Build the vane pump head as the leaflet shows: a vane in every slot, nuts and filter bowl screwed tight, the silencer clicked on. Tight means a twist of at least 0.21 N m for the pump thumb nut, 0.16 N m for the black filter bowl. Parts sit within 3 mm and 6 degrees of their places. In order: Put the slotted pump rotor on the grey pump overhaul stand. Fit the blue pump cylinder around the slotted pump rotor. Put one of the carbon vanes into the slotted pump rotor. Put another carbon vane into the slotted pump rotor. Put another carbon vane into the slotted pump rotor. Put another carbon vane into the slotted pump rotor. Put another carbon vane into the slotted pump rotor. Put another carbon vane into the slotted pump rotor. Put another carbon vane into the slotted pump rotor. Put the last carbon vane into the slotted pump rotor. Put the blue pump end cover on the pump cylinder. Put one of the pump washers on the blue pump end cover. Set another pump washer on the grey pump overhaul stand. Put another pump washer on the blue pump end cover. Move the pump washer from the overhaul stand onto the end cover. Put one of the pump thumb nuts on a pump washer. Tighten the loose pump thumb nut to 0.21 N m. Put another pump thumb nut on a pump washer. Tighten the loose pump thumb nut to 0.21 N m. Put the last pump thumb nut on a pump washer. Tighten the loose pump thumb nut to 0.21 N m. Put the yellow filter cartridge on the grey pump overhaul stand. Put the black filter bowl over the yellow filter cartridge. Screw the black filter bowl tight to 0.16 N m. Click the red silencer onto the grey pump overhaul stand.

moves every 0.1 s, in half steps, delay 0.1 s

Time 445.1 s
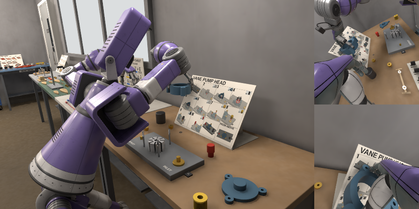C517 R524572562499600500600501508096t515489623i522610619m502611625r487609621e517529487 L451571592499600500415499552084t515503624i523403626m506404626r490459566e370551583

R499494497
hold
hold
hold
Ri501500500m501473502r501484503 B496497500
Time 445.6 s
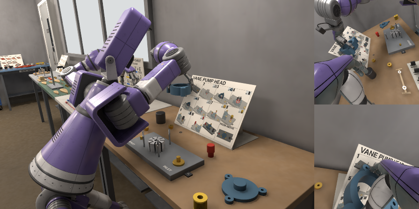C517 R524572562499600500600501508096t516490623i522611619m502611625r487610621e517529486 L451570592499600500415499552084t515503624i523403626m506404626r490459566e370551583

B490492500
B482486500
B475481499
Rt492519501m502473502 B468476499
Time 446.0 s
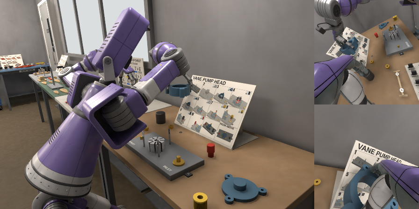C517 R521573555499600500600501508096t516490623i521611619m502611625r487609621e513529479 L448571584499600500415499552084t515503624i523403626m506404626r490459566e367551576

B462472499
B457468500
B454466499
B451463499
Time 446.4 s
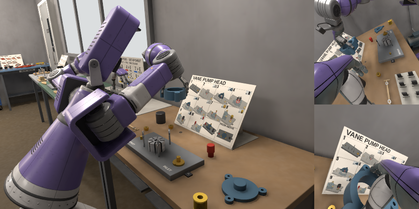C517 R513572535499600500600501508096t516490623i521611619m502611625r487609621e505529459 L440571564499600500415499552084t515503624i523403626m506404626r490459566e358551556

B450463499
B451463499
B451463499
B454465499
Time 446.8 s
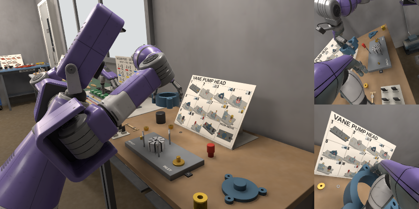C517 R502572510499600500600501507096t516490623i521611619m502611625r487609621e494529435 L429570540500600500415499553084t515503624i523403626m506404626r490459566e348551532

Rt491519501i501500500m503473502 B457467500
B462471500
B467475499
B473480499
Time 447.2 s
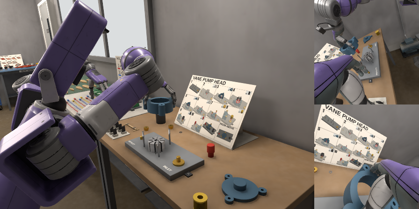C517 R494572491499600500600501507096t515490623i521611619m503611625r487609621e486529415 L421570521500600501415499553084t515503624i523403626m506404626r490459566e340551513

B480485500
B488491500
B495497500
hold
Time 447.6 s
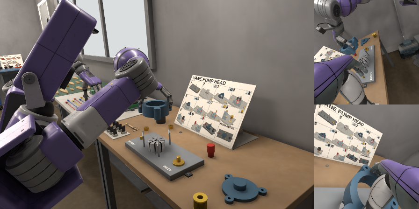C517 R491572484499600500600501507096t515490623i521611619m503611625r487609621e483529408 L418570514500600501415499553084t515503624i523403626m506404626r490459566e337551506

hold
hold
hold
R499518497
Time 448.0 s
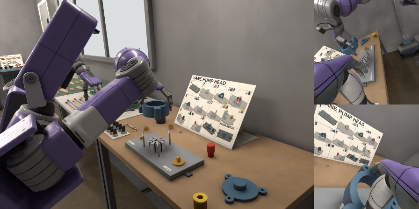C517 R491572484499600500600501507096t515490623i521611619m503611625r487609621e483529409 L418570514499600500415499553084t515503624i523403626m506404626r490459566e337551507

R499544497
R500568494t493519501i500499500r501484504
R499572491
R498564495e519544501
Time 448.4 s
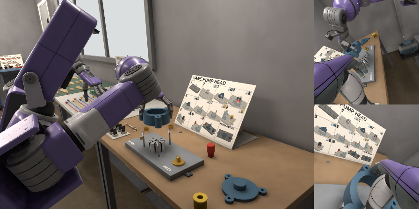C517 R491585483499600500600501507096t515490623i521611619m503611625r487610621e487535408 L418570514499600500415499553084t515503624i523403626m506404626r490459566e337551507

R497546501e513542505
R498522504e506528507
Re501510503
hold
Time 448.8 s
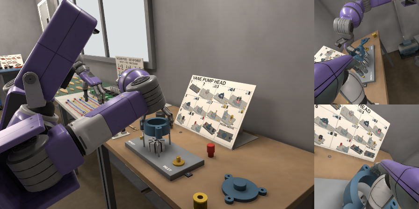C517 R491592484499600500600501507096t515490623i521611619m503611625r487610621e488541409 L418570514500600500415499553084t515503624i523403626m506404626r490459566e337551507

hold
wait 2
R497496497501500498500
R495498491502502494500
R494498489501504492500
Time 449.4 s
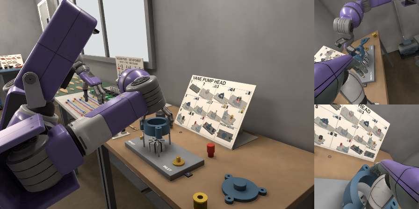C517 R491592483500600501600500507096t515490623i521611619m503611625r487610621e489541409 L418570514499600500415499553084t515503624i523403626m506404626r490459566e337551507

R495500491
R496502498
R498504499
R499502497
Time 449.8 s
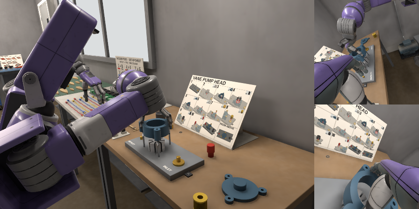C517 R490594482503600501600497505096t515490623i521611619m503611625r487610621e489541409 L418570514499600500415499553084t515503624i523403626m506404626r490459566e337551507

R500504496
R499506497
R499510497
R500496500
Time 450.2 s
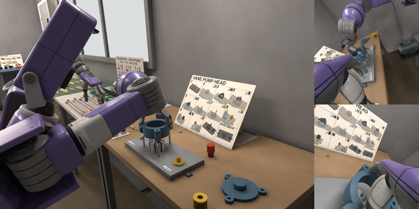C517 R490594482503600502600497505096t516490623i521611619m503611625r488610621e489541409 L418570514500600500415499553084t515503624i523403626m506404626r490459566e337551507

hold
hold
R499496497
Ri499500500m503474502
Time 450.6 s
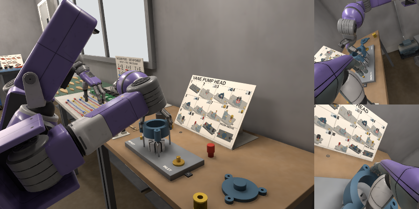C517 R490594482503600501600497505096t516490623i521611619m503611625r487610621e489541409 L418570514499600500415499553084t515503624i523403626m506404626r490459566e337551507

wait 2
R499492497
R499486497
R499484497
hold
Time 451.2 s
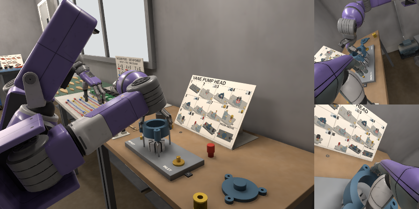C517 R490593482503600501600497505096t516490623i520612618m504611625r488610621e489541409 L418570514499600500415499553084t515503624i523403626m506404626r490459566e337551507

hold
hold
R499496502500502500500
R498496504
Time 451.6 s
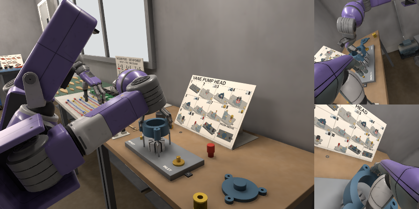C517 R490593482503600501600497505096t516490623i520612618m504611625r488610621e489541409 L418570514499600500415499553084t515503624i523403626m506404626r490459566e337551507

R498496506
R500500504500502500500
R500504500
R500504500
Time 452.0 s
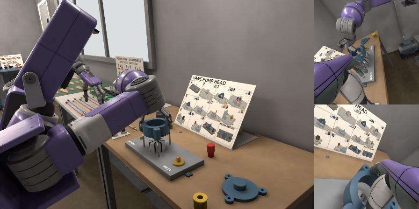C517 R490594483503600501600497504096t516490623i520612618m504611625r488610621e488541410 L418570514499600500415499553084t515503624i523403626m506404626r490459566e337551507

R500502500
R500504500
R499506497
R501506498
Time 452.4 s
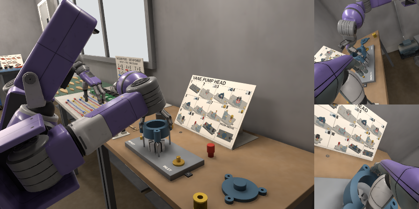C517 R490596483503600501600497504096t515490623i520612618m504611625r488610621e488542410 L418570514499600500415499553084t515503624i523403626m506404626r490459566e337551507

R500508500i501499501r500485503
R500508500
R498508499
R498506499
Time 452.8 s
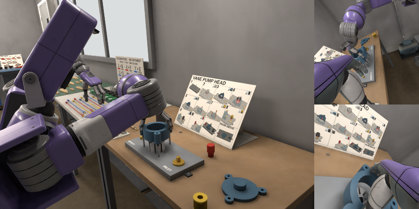C517 R490598483503600501600497504096t515490623i521612619m504611625r487610621e489544410 L418570514499600500415499553084t515503624i523403626m506404626r490459566e337551507

R498506499
R498506499
R498506499e503518503
R498506499e506526500
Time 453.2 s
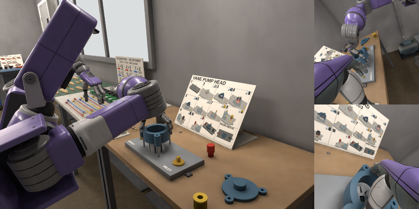C517 R490600483503600501600497504096t515490623i521612619m504611625r487610621e489546410 L418570514499600500415499553084t515503624i523403626m506404626r490459566e337551507

R498508499e503520503
R498508499
R500508500t494518501m502473502r500484504
R500506500
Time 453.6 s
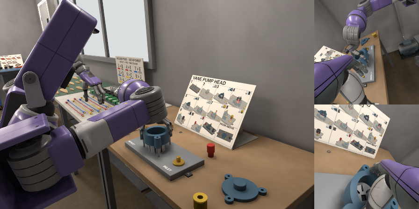C517 R490603483503600501600497504096t515490623i521612619m504611625r487610621e490549410 L418570514499600500415499553084t515503624i523403626m506404626r490459566e337551507

R501506498
R500506500
R502506501
R502506501
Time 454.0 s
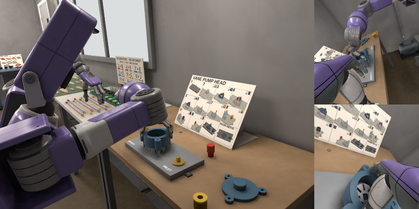C517 R490605483503600501600497504096t515490623i521612619m504611625r487610621e490550411 L418570514499600500415499553084t515503624i523403626m506404626r490459566e337551507

R500508500
R500508500
R502508501
R500506500e503516499
